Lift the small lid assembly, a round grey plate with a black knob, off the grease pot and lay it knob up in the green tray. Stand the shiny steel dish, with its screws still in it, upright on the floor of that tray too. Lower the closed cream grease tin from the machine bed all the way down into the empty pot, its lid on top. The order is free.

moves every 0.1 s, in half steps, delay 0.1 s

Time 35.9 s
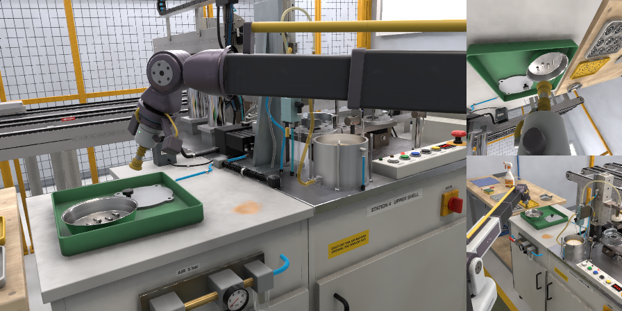C515 R452547422453587517434479428040e498507405

hold
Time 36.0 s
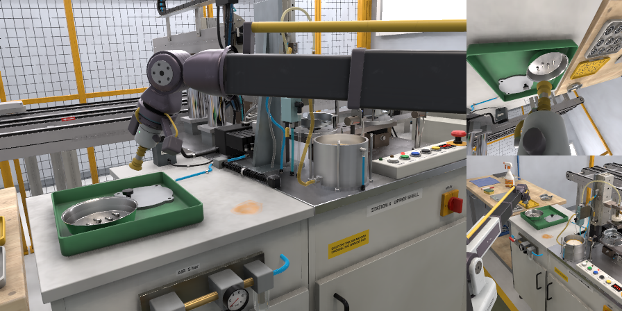C515 R452547422453587517434479428040e498507405

done
